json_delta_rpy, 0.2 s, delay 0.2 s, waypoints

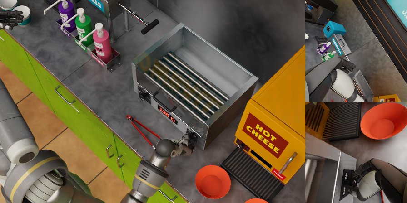R 652 -341 945, 79 45 -42, 0 -69 -73, 16, tips 13 25 104, 19 54 105, 3 54 104, -11 51 102, -23 52 92. L 346 146 1528, 65 -75 -9, -66 -63 41, 81, tips 13 10 103, 18 -89 104, 3 -89 105, -11 -90 102, -24 -88 86. Camera 70 -737 2446, 35 36 -87, 70 -71 -1

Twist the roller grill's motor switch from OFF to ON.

{"right": {"position": {"x": -1.4, "y": -1.4, "z": -2.0}, "rotation": {"roll": 15.7, "pitch": 0.0, "yaw": 0.1}, "grip": 0.02, "thumb": {"thumb_x": 3.0, "thumb_y": 20.0, "thumb_z": -7.0}, "index": {"index_x": -2.0, "index_y": -11.0, "index_z": -4.0}, "middle": {"middle_x": 0.4, "middle_y": -5.3, "middle_z": -2.0}, "ring": {"ring_x": 0.0, "ring_y": -0.1, "ring_z": 0.0}, "little": {"little_x": -0.1, "little_y": 0.7, "little_z": 0.0}}, "left": {"position": {"x": 0.3, "y": -0.3, "z": 0.1}}}
